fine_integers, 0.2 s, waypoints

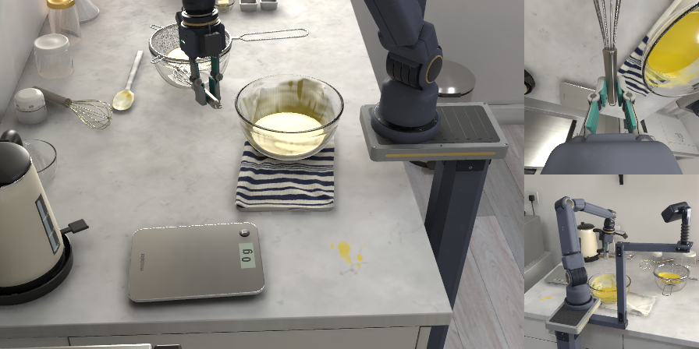R 488 6 173, -5 13 -99, -90 -44 -1, 16. Camera 441 1156 879, -4 -79 -62, -100 4 0
48848,644,17268,-25934,16094,1693,1574

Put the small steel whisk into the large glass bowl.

43357,340,18068,-25629,16086,2594,0
